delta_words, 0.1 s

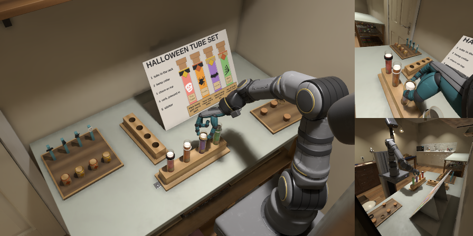R 92 807 658, -20 86 -46, -91 2 42, 16, tips 13 19 104, 12 57 105, 5 37 53. Base. Camera 960, 0 74 67, 100 0 0

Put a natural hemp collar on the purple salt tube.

R down 5 tipaway 0 close 15t499509498i501492498m500500500 B500500500
